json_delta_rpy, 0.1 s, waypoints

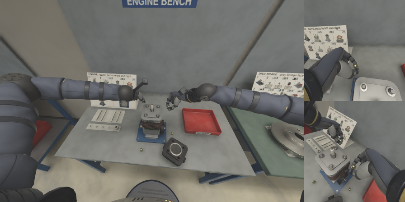R 516 -59 267, -16 37 -91, 92 40 0, 4, tips 15 33 124, 16 60 125, 7 44 63, -10 43 56, -22 42 51. L 588 100 240, 17 -44 -88, -90 -43 4, 5, tips 15 -32 124, 16 -59 125, 6 -45 63, -10 -43 56, -22 -42 51. Base. Head 5 46. Camera 131 6 704, 70 6 -72, 8 -100 0

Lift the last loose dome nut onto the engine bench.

{"right": {"position": {"x": 21.6, "y": -18.3, "z": -70.0}, "rotation": {"roll": -0.1, "pitch": -0.1, "yaw": 1.3}, "grip": 0.00, "thumb": {"thumb_x": 1.1, "thumb_y": 13.3, "thumb_z": -4.2}, "index": {"index_x": 1.8, "index_y": -13.2, "index_z": -5.0}, "middle": {"middle_x": 0.0, "middle_y": 0.1, "middle_z": 0.0}, "ring": {"ring_x": -0.5, "ring_y": -0.5, "ring_z": 0.6}, "little": {"little_x": 0.4, "little_y": 0.0, "little_z": -0.1}}, "left": {"position": {"x": -22.4, "y": 28.2, "z": -60.0}, "rotation": {"roll": 0.8, "pitch": -0.6, "yaw": -4.2}, "grip": 0.00, "thumb": {"thumb_x": 1.1, "thumb_y": -12.9, "thumb_z": -3.9}, "index": {"index_x": 2.1, "index_y": 11.6, "index_z": -3.9}, "middle": {"middle_x": 0.0, "middle_y": 0.0, "middle_z": -0.1}, "ring": {"ring_x": 0.6, "ring_y": 1.3, "ring_z": 1.1}, "little": {"little_x": 0.4, "little_y": 0.0, "little_z": 0.2}}, "base": {"forward": 0.0, "left": 0.0, "turn_left": -0.1}, "head": {"pan": 0.0, "tilt": -0.5}}
